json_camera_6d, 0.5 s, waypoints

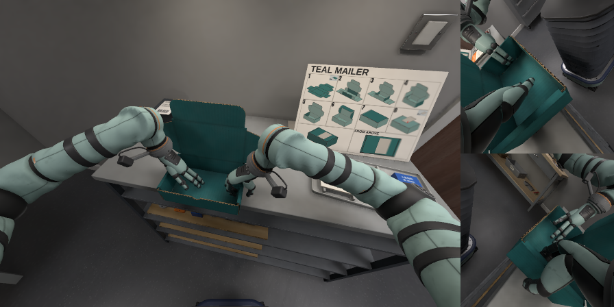R 32 115 447, 15 71 68, -97 -4 25, 26, tips 13 20 104, 18 59 105, 4 58 105. L -179 81 487, -36 61 71, -93 -34 -17, 25, tips 47 -87 63, 22 -121 81, 4 -129 85. Base. Head 0 31. Camera 1269, 0 -70 -71
{"right": {"position": [0.032, 0.115, 0.447], "rotation": [-0.207, 0.698, -0.685, -0.967, -0.040, 0.251], "gripper": 0.026, "thumb": [0.013, 0.020, 0.104], "index": [0.018, 0.059, 0.105], "middle": [0.004, 0.058, 0.105]}, "left": {"position": [-0.179, 0.081, 0.487], "rotation": [-0.132, 0.714, -0.687, -0.925, -0.337, -0.173], "gripper": 0.025, "thumb": [0.047, -0.087, 0.063], "index": [0.022, -0.121, 0.081], "middle": [0.004, -0.129, 0.085]}, "base": [0.000, 0.000, 0.000], "head": [-0.001, 0.549]}

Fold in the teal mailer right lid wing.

{"right": {"position": [0.042, 0.080, 0.411], "rotation": [-0.197, 0.697, -0.689, -0.977, -0.198, 0.079], "gripper": 0.080, "thumb": [0.013, -0.009, 0.104], "index": [0.018, 0.087, 0.105], "middle": [0.004, 0.088, 0.105]}, "left": {"position": [-0.183, 0.087, 0.493], "rotation": [-0.133, 0.705, -0.696, -0.909, -0.367, -0.197], "gripper": 0.010, "thumb": [0.048, -0.087, 0.063], "index": [0.022, -0.120, 0.081], "middle": [0.006, -0.116, 0.098]}, "base": [0.000, 0.000, 0.000], "head": [-0.003, 0.549]}
